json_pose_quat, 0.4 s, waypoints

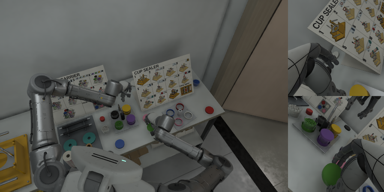R 546 -87 63, 1 1 -100, 74 67 2, 55, tips 12 11 133, 26 81 136, 7 83 135, -11 45 67. L 692 97 160, 1 0 -100, -99 15 -1, 66, tips 12 -10 134, 26 -92 136, 6 -92 135, -11 -43 71. Base. Camera -43 -146 1203, 58 10 -81, 16 -99 -1
{"right": {"position": [0.546, -0.087, 0.063], "rotation": [0.004, 0.403, 0.915, 0.008], "gripper": 0.055, "thumb": [0.012, 0.011, 0.133], "index": [0.026, 0.081, 0.136], "middle": [0.007, 0.083, 0.135], "ring": [-0.011, 0.045, 0.067]}, "left": {"position": [0.692, 0.097, 0.160], "rotation": [0.002, -0.652, 0.758, -0.003], "gripper": 0.066, "thumb": [0.012, -0.010, 0.134], "index": [0.026, -0.092, 0.136], "middle": [0.006, -0.092, 0.135], "ring": [-0.011, -0.043, 0.071]}, "base": [0.000, 0.000, 0.000]}

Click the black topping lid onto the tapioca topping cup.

{"right": {"position": [0.547, 0.030, 0.152], "rotation": [0.004, 0.299, 0.954, 0.006], "gripper": 0.040, "thumb": [0.012, 0.015, 0.133], "index": [0.026, 0.079, 0.136], "middle": [0.007, 0.081, 0.135]}, "left": {"position": [0.806, 0.157, 0.091], "rotation": [0.005, -0.733, 0.680, -0.003], "thumb": [0.012, -0.009, 0.134]}}
